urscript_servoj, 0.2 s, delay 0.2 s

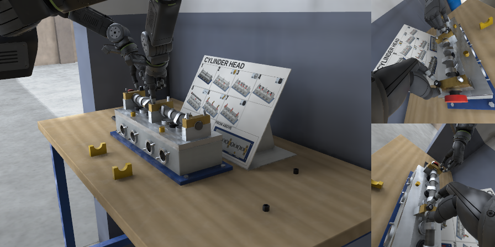R joints 112 31 -137 114 84 -15 15, 449 -47 174, 0 -1 -100, 36 93 -1, 12, tips 12 22 104, 13 57 105, 6 36 59, -8 33 51, -18 34 46. L joints 101 51 -123 104 107 -29 -25, 505 155 174, 0 1 -100, -43 90 0, 12, tips 13 -22 105, 12 -57 105, 5 -37 57, -8 -34 51, -18 -33 46. Torso joints 831. Base. Camera -41 -1058 442, 49 82 -30, 85 -52 -3
servoj([1.9537, 0.5463, -2.3853, 1.9968, 1.4610, -0.2652, 0.2553]) # right
rq_move(218) # right
set_thumb([0.012, 0.022, 0.104]) # right
set_index([0.013, 0.057, 0.105]) # right
set_middle([0.006, 0.036, 0.059]) # right
set_ring([-0.008, 0.033, 0.051]) # right
set_little([-0.018, 0.034, 0.046]) # right
servoj([1.7686, 0.8831, -2.1522, 1.8138, 1.8732, -0.5135, -0.4376]) # left
rq_move(217) # left
set_thumb([0.013, -0.022, 0.105]) # left
set_index([0.012, -0.057, 0.105]) # left
set_middle([0.005, -0.037, 0.057]) # left
set_ring([-0.008, -0.034, 0.051]) # left
set_little([-0.018, -0.033, 0.046]) # left
set_torso([0.831])
set_base([0.000, 0.000, 0.0000])

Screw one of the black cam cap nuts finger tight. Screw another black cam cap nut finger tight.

servoj([1.6501, 0.6447, -1.9905, 1.7846, 2.0914, -0.7053, -0.9096]) # right
set_middle([0.005, 0.036, 0.062]) # right
set_ring([-0.008, 0.034, 0.054]) # right
set_little([-0.017, 0.033, 0.049]) # right
servoj([1.7690, 0.9065, -2.1521, 1.9991, 1.0139, -0.6012, 0.7902]) # left
set_thumb([0.012, -0.022, 0.105]) # left
set_index([0.013, -0.056, 0.106]) # left
set_middle([0.005, -0.037, 0.060]) # left
set_ring([-0.008, -0.034, 0.055]) # left
set_little([-0.018, -0.033, 0.049]) # left
set_base([0.000, 0.000, 0.0003])
